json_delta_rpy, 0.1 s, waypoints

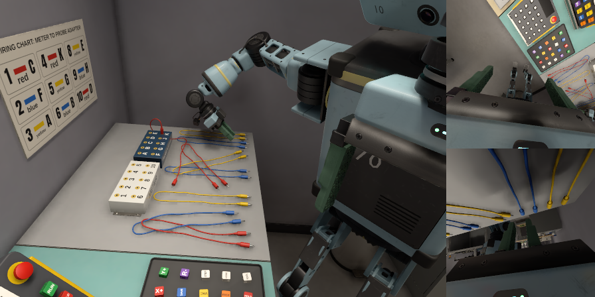R 41 -562 57, -48 57 -67, -77 -64 0, 22. L 487 115 416, 0 -1 -100, 0 -100 1, 110. Base. Camera 696 134 587, -56 -63 -53, -77 63 7

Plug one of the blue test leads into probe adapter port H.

{"right": {"position": {"x": -0.9, "y": 1.0, "z": -11.3}, "rotation": {"roll": 1.3, "pitch": 0.8, "yaw": 0.4}}, "left": {"position": {"x": -0.4, "y": -0.2, "z": 0.9}}, "base": {"forward": -0.1, "left": 0.1, "turn_left": 0.0}}
